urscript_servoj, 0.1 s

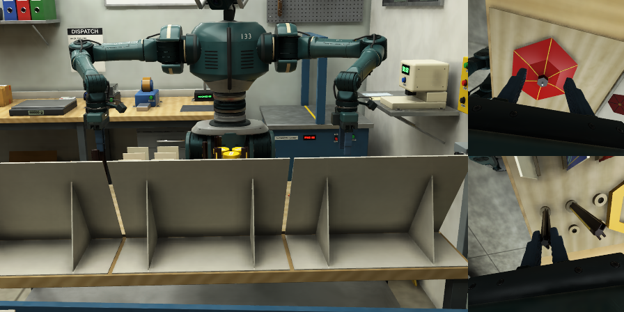R joints 84 87 -99 112 -96 76 -65, 355 -429 162, -1 0 -100, 100 0 -1, 15. L joints 94 65 -108 99 -91 75 -57, 450 358 171, 0 0 -100, 100 -1 0, 62. Torso joints 498. Base. Camera 2002 -12 597, -96 1 -28, 2 100 -1
servoj([1.4607, 1.5178, -1.7286, 1.9497, -1.6706, 1.3279, -1.1319]) # right
rq_move(220) # right
servoj([1.6363, 1.1352, -1.8876, 1.7272, -1.5833, 1.3155, -0.9890]) # left
rq_move(110) # left
set_torso([0.498])
set_base([0.000, 0.000, 0.0000])

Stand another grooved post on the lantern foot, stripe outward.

servoj([1.4671, 1.5215, -1.7208, 1.9539, -1.6653, 1.3412, -1.1329]) # right
rq_move(254) # right
set_base([0.000, 0.000, 0.0001])
